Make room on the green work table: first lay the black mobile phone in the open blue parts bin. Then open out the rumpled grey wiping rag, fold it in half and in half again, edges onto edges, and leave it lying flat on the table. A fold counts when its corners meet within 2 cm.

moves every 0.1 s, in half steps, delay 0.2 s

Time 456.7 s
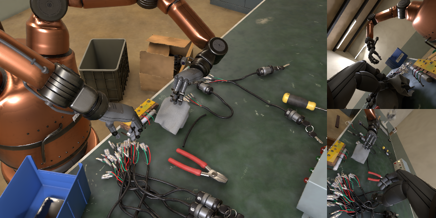C544 R469647388500600499596500529020t513523604i517555605m503556606r489556602e387554384 L500665437459575447546567559000t511471606i518460605m504459606r489462602e483613519

L500470500523500481500
L500480502525500479500
L501486502527500480500
L501488502527500480500
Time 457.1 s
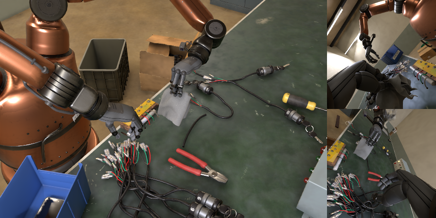C544 R469647388500600499596500529020t513523604i517555605m503556606r489556602e387554384 L500658437470587461553549569000t511471606i518460605m504459606r489462602e481598518

L501490502527502480500
L501492502528502478500
L501492502528500478500
L501492502527500480500
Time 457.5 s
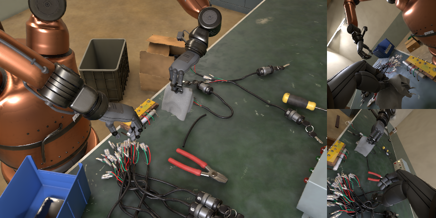C544 R469647388500600499596500529020t513523604i517555605m503556606r489556602e387554384 L501657438485597481560525576000t511471606i518460605m504459606r489462602e479586514

L501494502527500480500
L501496502528500478500
L500498502526500477500
L500498500525500479500
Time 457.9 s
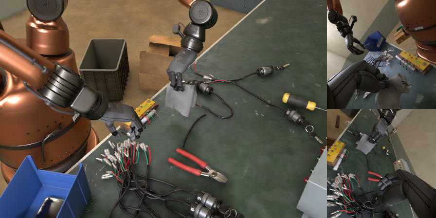C544 R469647388500600499596500529020t513523604i517555605m503556606r489556602e387554384 L502656439500600501561499579000t511471606i518460605m504459606r489462602e476576508

L500498500527500480500
L500498500528500478500
L500500500528500478500
L500500500527500480500
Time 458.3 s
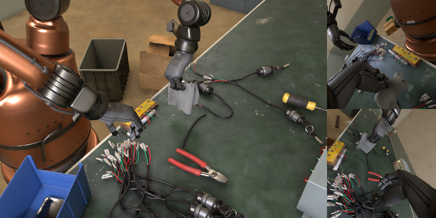C544 R469647388500600499596500529020t513523604i517555605m503556606r489556602e387554384 L503656440516597521559474576000t511471606i518460605m504459606r489462602e472568500

L500502500527500480500
L500502500528500478500
L500502502528500478500
L500502502527500480500
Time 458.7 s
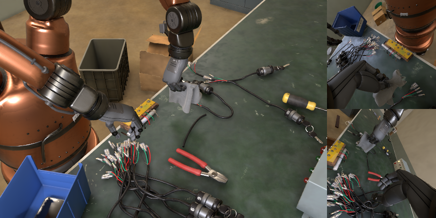C544 R469647388500600499596500529020t513523604i517555605m503556606r489556602e387554384 L503656441530587540553450568000t511471606i518460605m504459606r489462602e469563491

L500504500527500480500
L500504500527502480500
L500502500525502481500
L500502500521500482500
